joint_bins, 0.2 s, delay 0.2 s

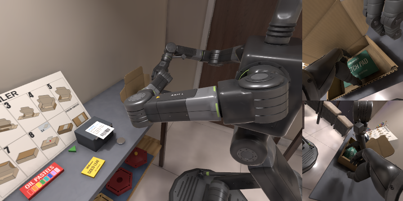R joints 54 48 -48 89 103 -77 -60, 472 -196 899, 0 14 -99, 2 99 14, 29, tips 15 25 124, 21 69 125, 4 69 125, -13 70 122, -27 72 109. L joints 72 11 -90 93 32 -83 86, 492 -44 828, 0 0 -100, -100 0 0, 62, tips 15 6 125, 14 -98 125, 6 -45 62, -10 -43 56, -22 -42 51. Torso joints 285. Base. Camera 97 631 1364, 40 -74 -55, -88 -48 1

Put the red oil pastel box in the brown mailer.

128 128 128 128 128 128 128 77 128 128 128 128 128 128 128 128 128 128 128 128 128 128 128 131 129 131 131 131 124 127 145 128 123 128 129 132 128 128 129 138 128 131 136 128 130 134 128 128 128 128
